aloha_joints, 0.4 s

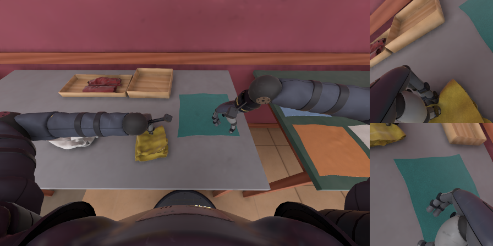R joints 94 58 -96 129 77 -68 36, 410 -162 97, -20 -16 -97, 76 60 -26, 52, tips 15 13 124, 24 80 126, 6 80 125, -10 40 66, -22 39 59. L joints 73 48 -95 131 34 -91 101, 442 162 17, -2 -1 -100, -97 -26 2, 1, tips 14 -34 125, 23 -49 125, 6 -50 126, -10 -40 66, -21 -39 59. Torso joints 621. Base. Head 0 54. Camera 122 0 522, 58 0 -81, 0 -100 0
[1.276, 0.837, -1.662, 2.294, 0.600, -1.590, 1.769, 0.01, 0.014, -0.034, 0.125, 0.023, -0.049, 0.125, 0.006, -0.050, 0.126, -0.010, -0.040, 0.066, -0.021, -0.039, 0.059, 1.634, 1.005, -1.676, 2.256, 1.342, -1.191, 0.635, 0.54, 0.015, 0.013, 0.124, 0.024, 0.080, 0.126, 0.006, 0.080, 0.125, -0.010, 0.040, 0.066, -0.022, 0.039, 0.059, 0.621, 0.000, 0.000, 0.000, 0.001, 0.948]

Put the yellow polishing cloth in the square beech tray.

[1.289, 0.846, -1.650, 2.294, 0.620, -1.589, 1.751, 0.00, 0.016, -0.052, 0.119, 0.022, -0.044, 0.123, 0.005, -0.043, 0.122, -0.010, -0.040, 0.061, -0.020, -0.039, 0.055, 1.635, 1.005, -1.676, 2.257, 1.342, -1.192, 0.636, 0.54, 0.015, 0.013, 0.124, 0.024, 0.080, 0.126, 0.006, 0.080, 0.125, -0.010, 0.040, 0.066, -0.021, 0.039, 0.059, 0.621, 0.000, 0.000, 0.000, 0.001, 0.948]
